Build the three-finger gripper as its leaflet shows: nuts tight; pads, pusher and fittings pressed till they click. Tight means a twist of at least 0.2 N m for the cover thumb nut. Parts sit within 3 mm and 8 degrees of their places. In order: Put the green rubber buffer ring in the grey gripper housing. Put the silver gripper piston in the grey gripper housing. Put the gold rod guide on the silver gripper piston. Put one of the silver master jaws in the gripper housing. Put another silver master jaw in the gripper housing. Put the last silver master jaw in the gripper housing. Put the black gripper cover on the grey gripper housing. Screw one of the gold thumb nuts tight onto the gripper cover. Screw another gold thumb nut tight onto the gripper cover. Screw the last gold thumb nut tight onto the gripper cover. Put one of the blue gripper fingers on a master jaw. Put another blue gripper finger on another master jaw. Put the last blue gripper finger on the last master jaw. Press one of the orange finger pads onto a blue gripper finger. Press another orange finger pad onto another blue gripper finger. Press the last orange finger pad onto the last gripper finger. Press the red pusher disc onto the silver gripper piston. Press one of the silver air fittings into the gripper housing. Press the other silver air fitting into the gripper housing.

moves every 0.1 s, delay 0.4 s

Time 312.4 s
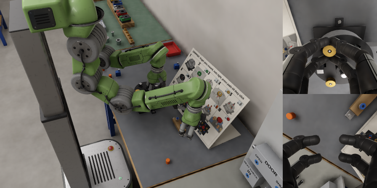C544 R550720421500600500548500587029t518477630i518523631m482523631r482477630e479684434 L516726488500600500403500474000t519505647i518493647m482493646r482506646e450691517

L498500500500557500500t500486493i500521489m500517491r500482491
L498499499500557500500
L498499499500557500500
L498499500500557500500
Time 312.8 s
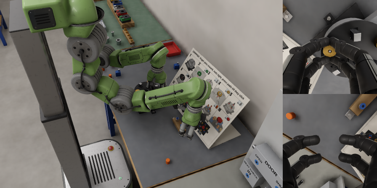C544 R550720421500600500548500587029t518477630i518523631m482523631r482477630e479684434 L516726488500600500410500544000t519504646i518493647m482495645r482506646e450689517

L498498500500557500500
L498498500500557500500
L498499500500557500500
L498499500500557500500
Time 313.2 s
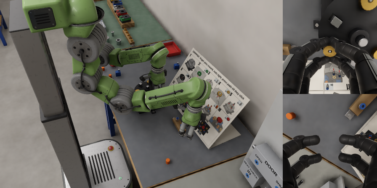C544 R550720421500600500548500587029t518477630i518523631m482523631r482477630e479684434 L517726488500600500471500596000t519504646i518493647m482495645r482506646e449687517

L498498500500557499500
L498498500500557499500
L499498501500557500500
L499499501500557500500
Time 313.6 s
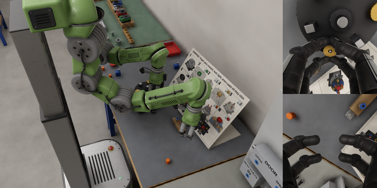C544 R550720421500600500548500587029t518477630i518523631m482523631r482477630e479684434 L516726487500600500550500587000t519504646i518493647m482495645r482506646e449684518

L498499501500557500500t499487493
L498499501500557500500
L499499500500557500500
L499499500500557500500
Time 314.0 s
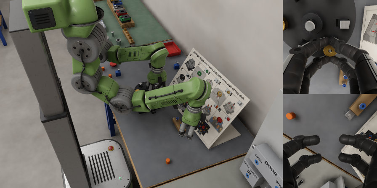C544 R550720421500600500548500587029t518477630i518523631m482523631r482477630e479684434 L516726487500600500597500523000t519504646i518493647m482495645r482506646e448681518

L499499500500557499500
L499499501499557499500
L499499500499557500500
L499499500500557500500
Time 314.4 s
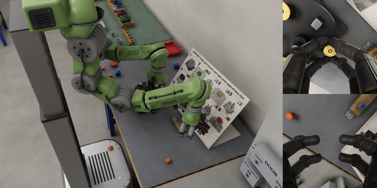C544 R550720421500600500548500587029t518477630i518523631m482523631r482477630e479684434 L516726487500600500583500445000t519504646i518493647m482495645r482506646e447678518

L499499500500557500500
L499499500500557500500
L499499499500557499500
L498499499500555499500
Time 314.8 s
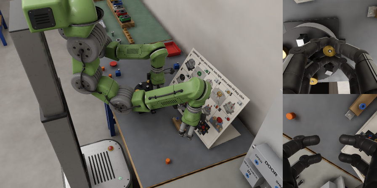C544 R550720421500600500548500587029t518477630i518523631m482523631r482477630e479684434 L516726488500600500516500401000t519503646i518493647m482495645r482506646e446675519

L498499500500546500500
L499499500500534500500
L499499500500519500500
hold
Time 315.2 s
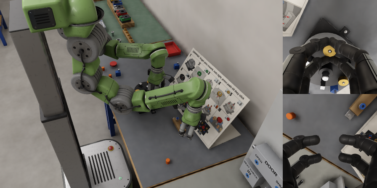C544 R550720421500600500548500587029t518477630i518523631m482523631r482477630e479684434 L516726488500600500439500420000t519503646i518493647m482495645r482506646e446671519

hold
hold
L499500500500491500500t500489494i500519490m500514492r500485492
L499500500500480500500t500499497i500508495m500504497r500495496
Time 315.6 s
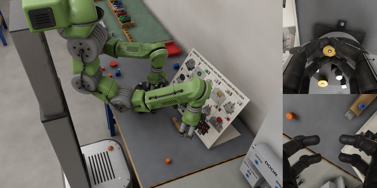C544 R550720421500600500548500587029t518477630i518523631m482523631r482477630e479684434 L516726488500600500412500452000t519504646i518493647m482495645r482506646e446669519

L498500500500464500500t500509500i500495499m500493501r500506500
L498500500500451500500t499512500i500490500m500489501r500511501
L498500500500445500500
L498500501500445500500i500491501m500492501
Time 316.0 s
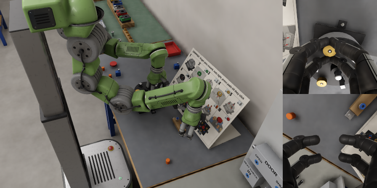C544 R550720421500600500548500587029t518477630i518523631m482523631r482477630e479684434 L516726488500600500416500445000t519504646i518493647m482495645r482506646e446669519

L499499502500445499500i500496501m500497501
L499499501500445499500i500499500
L499499500500445500500
L499499500499445500500
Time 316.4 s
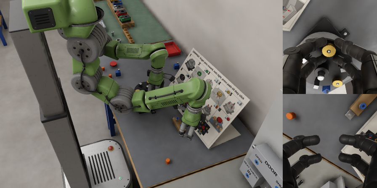C544 R550720421500600500548500587029t518477630i518523631m482523631r482477630e479684434 L516726487500600500469500405014t518516646i518485646m482485646r482515646e446672519

L499500501500445500500
L499500501500445500500
L499499500500445500500
L499499501500445500500
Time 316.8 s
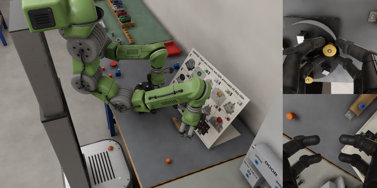C544 R550720421500600500548500587029t518477630i518523631m482523631r482477630e479684434 L516726487500600500546500411017t518517646i518483647m482483647r482516646e446676519

L499499501500445500500
L498500501500445500500
L498500500500445500500
L499500500500445500500
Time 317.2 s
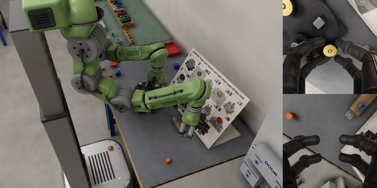C544 R550720421500600500548500587029t518477630i518523631m482523631r482477630e479684434 L516726487500600500595500470017t518517646i518483647m482483647r482516646e447679518

L500500501500445500500
L499500501500445500500
L499499501500445500500
L498499500499445500500
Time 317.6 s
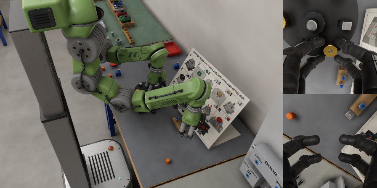C544 R550720421500600500548500587029t518477630i518523631m482523631r482477630e479684434 L516726487500600500588500547017t518517646i518483647m482483647r482516646e448682518

L499499501500445500500
L499499501500445500500
L499499500500445500500
L499499500500447500500e502502500
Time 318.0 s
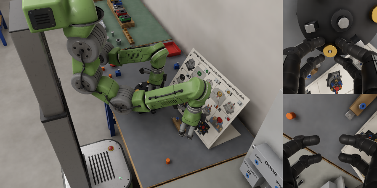C544 R550720421500600500548500587029t518477630i518523631m482523631r482477630e479684434 L517726487500600500529500596017t518517646i518483647m482483647r482516646e449685518

L498499501500458500500
L498499501500472500500
L498500501500486500500
hold
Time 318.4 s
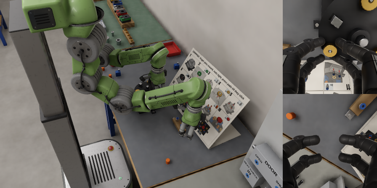C544 R550720421500600500548500587029t518477630i518523631m482523631r482477630e479684434 L517726488500600500452500588017t518517646i518483647m482483647r482516646e450688517

hold
L499499501500500499500
hold
hold
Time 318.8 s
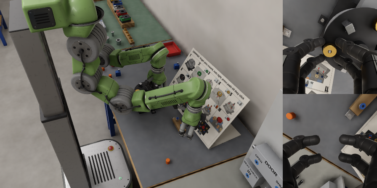C544 R550720421500600500548500587029t518477630i518523631m482523631r482477630e479684434 L516726488500600500425500566017t518517646i518483647m482483647r482516646e450688517

Re501501500 L498500500499492500500t500498500i500503500m500504499r500498500e500496501
L499500500499483500500t500496500i500505500m500506499r500495500
L499499501500471500500
L500498500500462500500t500496500i500505500m500505500r500495500
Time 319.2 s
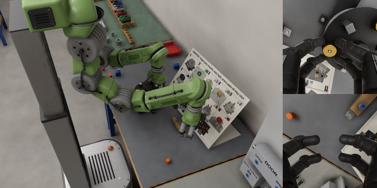C544 R550720421500600500548500587029t518477630i518523631m482523631r482477630e479684434 L517726488500600500424500565017t518517646i518483647m482483647r482516646e450688517

L499499500500457500500t500496500i500505500m500504500r500495500
L499499500500458500500t500496500i500505500m500504500r500495500
L498500500500464500500t500496500i500505500m500504500r500495500
L498500500500472500500t500496500i500505500m500504500r500495500
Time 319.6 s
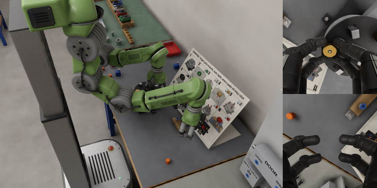C544 R550720421500600500548500587029t518477630i518523631m482523631r482477630e479684434 L516726488500600500408500540010t518513646i518487647m482488646r482512646e449688518

L498500500500481500500t500496500m500499500r500501500
L498499500500490500500t500499500i500502499m500502499r500499499
L498500500500506500500t500494497i500510495m500511495r500491496
L498500500500522500500t500489494i500517491m500518492r500484492
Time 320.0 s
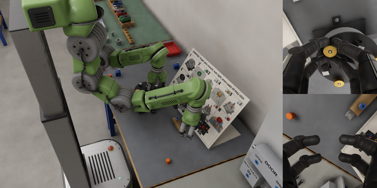C544 R550720421500600500548500587029t518477630i518523631m482523631r482477630e479684434 L516726488500600500401500485000t518508646i518493647m482492647r482507647e450689517

L498499500500538500500t500490495i500516492r500484493
L498499500499550500500t500489495i500517491m500517492r500483492
L498499500499555500500t500489495i500519490m500518491r500481491
L498499500500556500500t500488494i500520490m500519490r500480490
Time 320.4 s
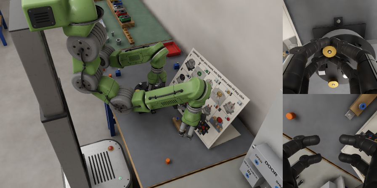C544 R550720421500600500548500587029t518477630i518523631m482523631r482477630e479684434 L516726488500600500403500477000t518507647i518494647m482492646r482506646e450690517

L498499499500556499500
L498499500500556500500
L498499500500556500500
L498500500500556500500
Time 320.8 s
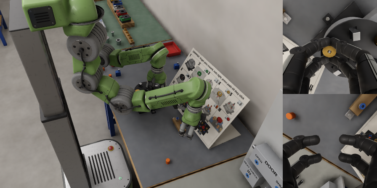C544 R550720421500600500548500587029t518477630i518523631m482523631r482477630e479684434 L516726488500600500412500548000t518505646i518495646m482494646r482505646e449688517

L498500500500556500500
L498499500500556500500
L498499500500556500500
L498499500500556500500
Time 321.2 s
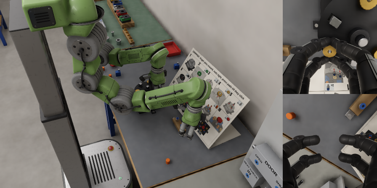C544 R550720421500600500548500587029t518477630i518523631m482523631r482477630e479684434 L517726488500600500472500596000t518506646i518495646m482494646r482505646e449686518

L498499499500556500500
L499499499500556500500
L499499500500556500500
L499499500499556500500
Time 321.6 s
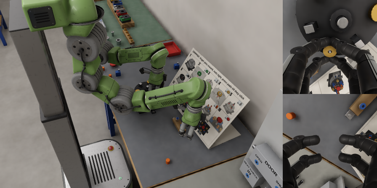C544 R550720421500600500548500587029t518477630i518523631m482523631r482477630e479684434 L517726487500600500540500592000t518506646i518495646m482494646r482505646e448684518

L500499500499555499500
L499499500500555499500i500518490
L499499500500555499500
L499499500500555500500
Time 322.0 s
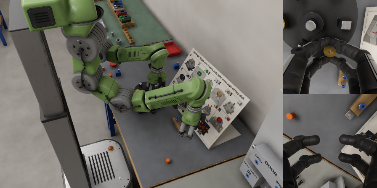C544 R550720421500600500548500587029t518477630i518523631m482523631r482477630e479684434 L516726487500600500594500535000t519505645i518496646m482495645r482504646e448681518

L499499500500555500500
L498499500500555500500
L498500501500555500500
L498500501500556500500
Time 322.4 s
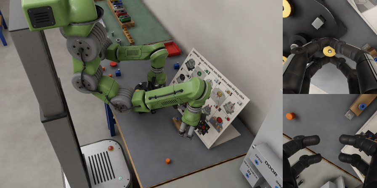C544 R550720421500600500548500587029t518477630i518523631m482523631r482477630e479684434 L516726487500600500586500449000t519502644i518496647m482496645r482504646e447678518

L498499501500556499500i500522488
L498499500500553499500
L499499500499545500500
L499499500500534500500
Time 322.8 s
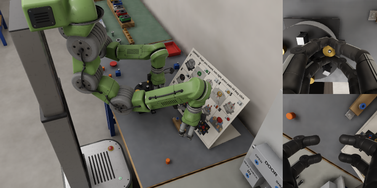C544 R550720421500600500548500587029t518477630i518523631m482523631r482477630e479684434 L516726488500600500525500403000t519502644i518493647m482496645r482506647e447675519

L499499501500519500500t499495498i500519490m500513494r500482491
Lt499497499i500517491m500510495r500485492
Li500518491m500511495r500483492
Lt499494497i500521489m500514493r500481490
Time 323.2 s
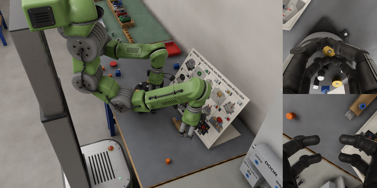C544 R550720421500600500548500587029t518477630i518523631m482523631r482477630e479684434 L516726488500600500462500408000t519501643i518493647m482497644r482506647e446672519

Lr500480489
L499495500500497500500t499499499i500514492m500507496r500487493
L500491500500494500500t499510502i500499497m500494500r500502497
L500490499500485500500t500517503i500489499m500485502r500512499
L500492500500476500500t500516503i500488500m500485502r500513500
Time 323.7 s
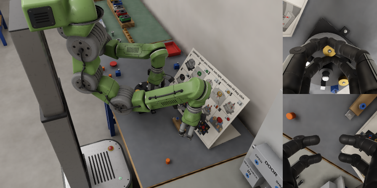C544 R550720421500600500548500587029t518477630i518523631m482523631r482477630e479684434 L516726488500600500447500415000t519502644i518492648m482497645r482507648e446671519

L500492500500468500500i500489501
L502492500500463500500
L504493498500461500500
L506494497500460500500m500499500
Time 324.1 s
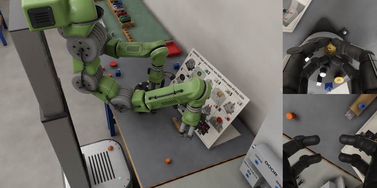C544 R550720421500600500548500587029t518477630i518523631m482523631r482477630e479684434 L516723487500600500461500408009t518513646i518488646m482489646r482512646e447670519

L506495496500460500500
L507496496500460500500
L507498496500460500500
L506499496500460500500
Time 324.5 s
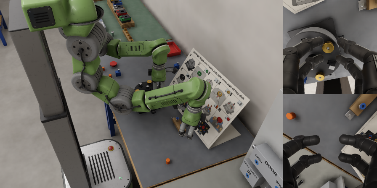C544 R550720421500600500548500587029t518477630i518523631m482523631r482477630e479684434 L518720487500600500512500401023t518520647i518481647m482481647r482520647e448671518

L505499495500460500500
L504499495500460500500
L498500498500460499500
L492500501500460499500
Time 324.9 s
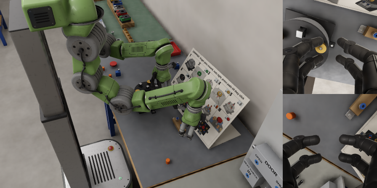C544 R550720421500600500548500587029t518477630i518523631m482523631r482477630e479684434 L521719485500600500565500424024t518520647i518480647m482480647r482520647e452672516

L490501503500460500500
L490503503500460500500
L492506503500460500500
L494508502500461500500
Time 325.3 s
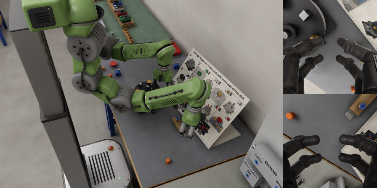C544 R550720421500600500548500587029t518477630i518523631m482523631r482477630e479684434 L522719483500600500596500472024t518520647i518480647m482480647r482520647e455674515

L497508502500466501500
L498506501500471501500
L499503501500478500500
L499502501500486499500
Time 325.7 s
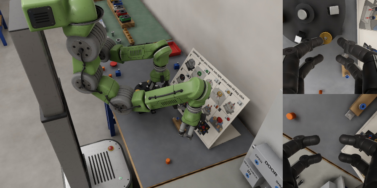C544 R550720421500600500548500587029t518477630i518523631m482523631r482477630e479684434 L519721484501600500596500529024t518520647i518480647m482480647r482520647e452679516

L498501501500493500500
hold
hold
hold
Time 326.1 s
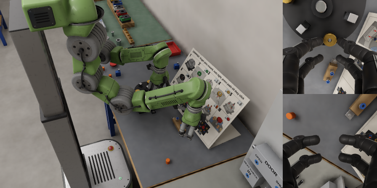C544 R550720421500600500548500587029t518477630i518523631m482523631r482477630e479684434 L519724484500600500578500562024t518520647i518480647m482480647r482520647e452681516

L500501500t500494500i500505500m500505500r500495500
hold
L499501501t500494500i500505500m500505500r500495500
Lt500500499i500500499m500506500r500494500
Li500500499m500506500r500495500
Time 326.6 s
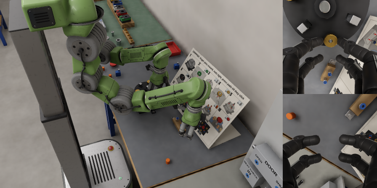C544 R550720421500600500548500587029t518477630i518523631m482523631r482477630e479684434 L519724484500600500576500565024t518520647i518480647m482480647r482520647e452682516

Lm500506500r500494500
Lm500506500r500494500
Lm500506500r500494500
Lm500505500r500494500
